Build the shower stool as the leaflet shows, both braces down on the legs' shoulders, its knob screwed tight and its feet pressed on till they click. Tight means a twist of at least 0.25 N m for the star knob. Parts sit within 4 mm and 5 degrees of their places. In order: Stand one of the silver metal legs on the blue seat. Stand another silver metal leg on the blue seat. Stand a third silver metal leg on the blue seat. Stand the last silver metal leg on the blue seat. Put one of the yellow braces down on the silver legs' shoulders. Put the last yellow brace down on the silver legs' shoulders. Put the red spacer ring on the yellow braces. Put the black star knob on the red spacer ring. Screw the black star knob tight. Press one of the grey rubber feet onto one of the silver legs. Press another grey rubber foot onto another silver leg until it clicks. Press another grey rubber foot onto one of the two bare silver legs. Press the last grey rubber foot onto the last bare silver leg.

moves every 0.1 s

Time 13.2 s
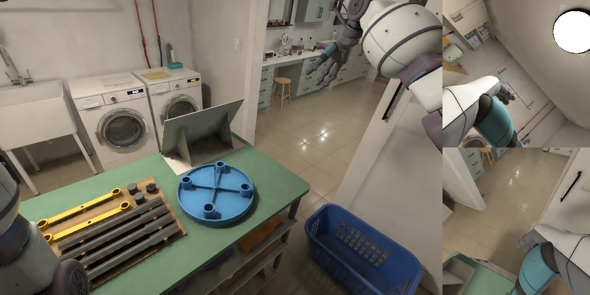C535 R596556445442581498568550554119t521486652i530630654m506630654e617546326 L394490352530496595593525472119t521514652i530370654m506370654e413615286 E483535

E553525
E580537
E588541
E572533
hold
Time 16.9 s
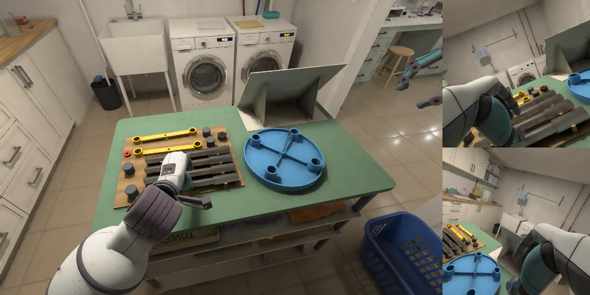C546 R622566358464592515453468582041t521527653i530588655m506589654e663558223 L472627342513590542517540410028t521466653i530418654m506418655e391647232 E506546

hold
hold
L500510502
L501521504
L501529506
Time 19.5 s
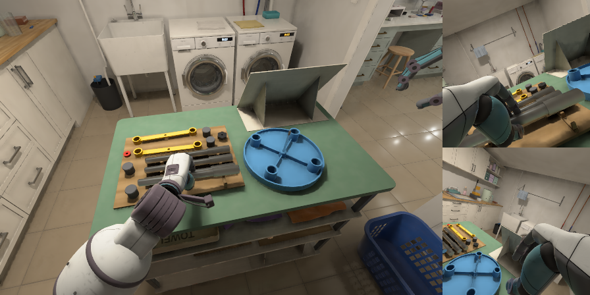C546 R622566358464592515453468582041t521527653i530588655m506589654e663558223 L473632346513590541517539409018t521460653i530422654m506422654e391647232 E506546

L505488503502502501500
L512477506503504504500
R500500500 L523467512506508509500
L533463518508511512500e511494551
L539459522510514514500e512490559
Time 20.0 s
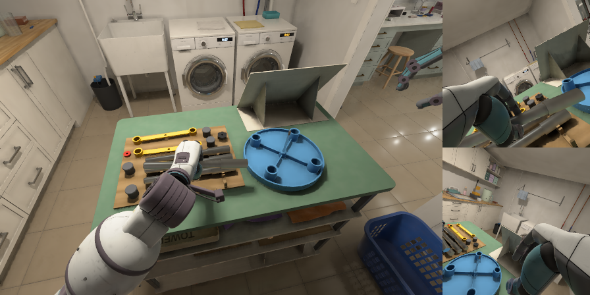C546 R622566358464592515453468582041t521527653i530588655m506589654e663558223 L482620350508588547503547412018t521460653i530422654m506422654e395646247 E506546

L541457523511515515500e514486561
L542457523512515516500e515483560
L542455523512515516500e515479560
L542455522511516516500e514475558
L541456523511516515500e513471556
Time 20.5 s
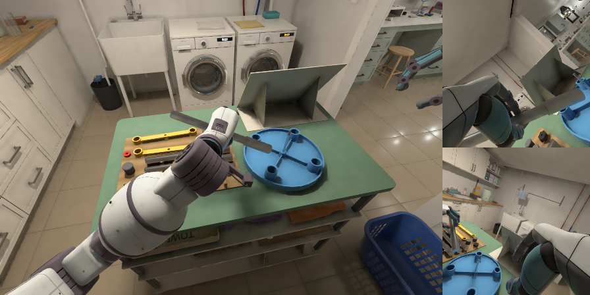C546 R622566358464592515453469582041t521527653i530588655m506589654e663558223 L503597362498577564466560427018t521460653i530422654m506422654e404637277 E506546

L541456524511516515500e512468554
L541457523511516515500e512465552
L541456523511516515500e512461550
L541457523511516515500e510459547
L541459524511516515500
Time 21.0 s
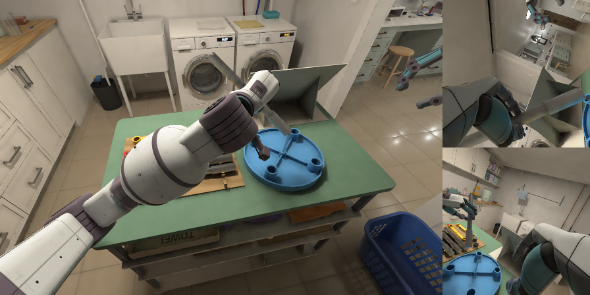C546 R622566358464592515453469582041t521527653i530588655m506589654e663558223 L524574374498562579433558453018t521460653i530422654m506422654e412618304 E506546

L540464524512517515500
L540472524512517515500
L539482524511516516500
L540494524511516516500
L540505524511516515500
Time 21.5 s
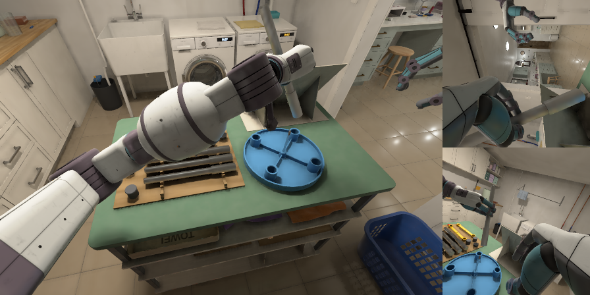C546 R622566358464592515453469582041t521527653i530588655m506589654e663558223 L543561385504545589412543482018t521460653i530422654m506422654e418597321 E506546

L539520524511517515500e501473515
L538531525511517515500
L538541525511516516500
L538546524510516516500
L534546522509515514500
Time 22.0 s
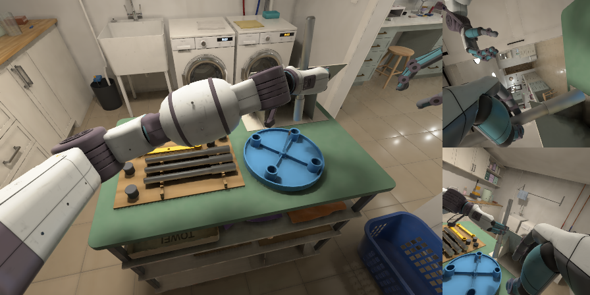C546 R622566358465592515453469582041t521527653i530588655m506589654e664558223 L567576398520528594402514516017t521460653i530422654m506422654e422586327 E506546

L528542518507512511500
L517537511504508507500
L508530505502504503500
L501519501500502501500
L500508500
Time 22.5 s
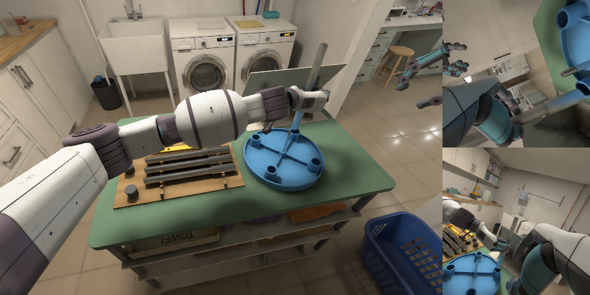C546 R622566358464592515453468583041t521527653i530588655m506589654e663558223 L575593403528523593404501528017t521460653i530422654m506422654e426585328 E506546

hold
hold
hold
hold
L501502499499500500500
L503503499497500500500
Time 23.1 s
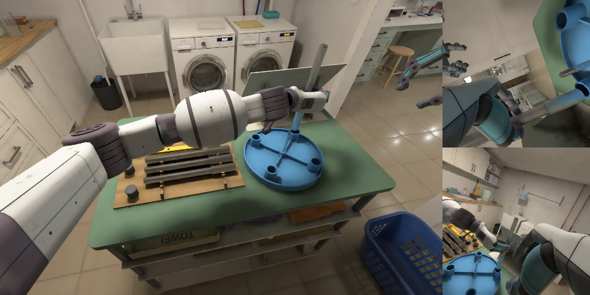C546 R622566358464592515453468582041t521527653i530588655m506589654e663558223 L575593403528523593404501529017t521460653i530422654m506422654e426584329 E506546

L503502499
hold
hold
hold
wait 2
L500503500
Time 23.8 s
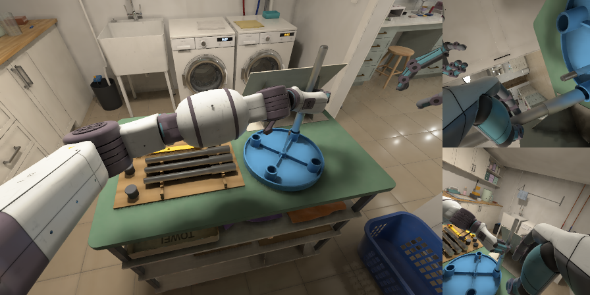C546 R622566358464592515453468582041t521527653i530588655m506589654e663558223 L576594403528526592404501529017t521460653i530422654m506422654e427584329 E506546

L500507500
L500509500
L500510500
L500514500
L500519500
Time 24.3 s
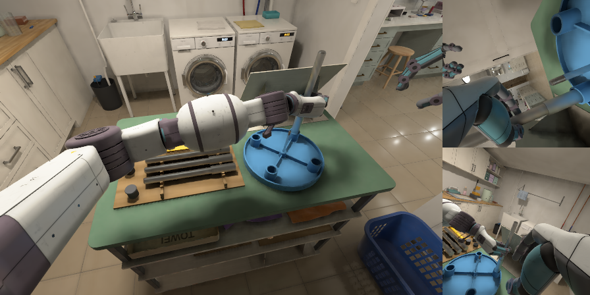C546 R622566358464592515453468582041t521527653i530588655m506589654e663558223 L576599403528526592404502529017t521460653i530422654m506422654e428587328 E506546

L500521500
L500520499
L500514499
hold
hold
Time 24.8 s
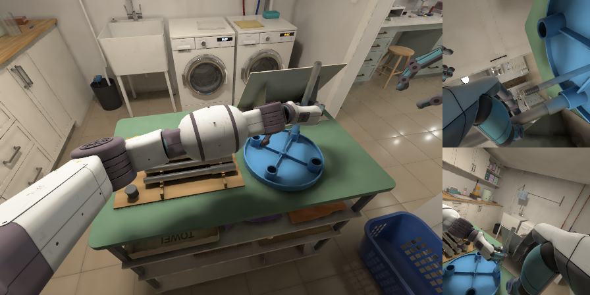C546 R622566358464592515453468582041t521527653i530588655m506589654e663558223 L576606403528525592404502529017t521460653i530422654m506422654e428592325 E506546

hold
L500501499t502485496i500512497m501506498
Lt501495499i500504499m500502499
L500501499t500501500i500499500m500499500
L499501496
L496498485i500499500m500499500e492503497
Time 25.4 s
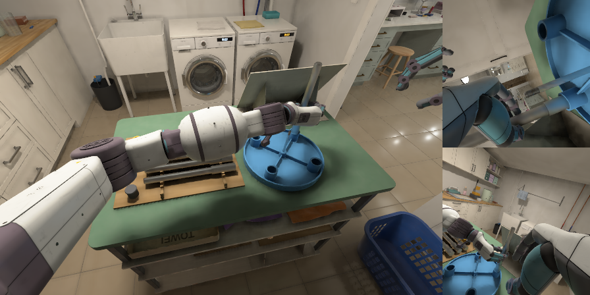C546 R622566358464592515453468582041t521527653i530588655m506589654e663558223 L576606403528526592404502529021t521462653i530420655m506421655e428593325 E506546

L491496473500499499500i500501500m500501500e485508493
L481493463498496496500t500501500i500499500m500499500e478522484
L471494461494493492500t500504500i500498500m500498500e476536473
L465496469492489488500m500497500e479546465
L462497479490486486500t500503500
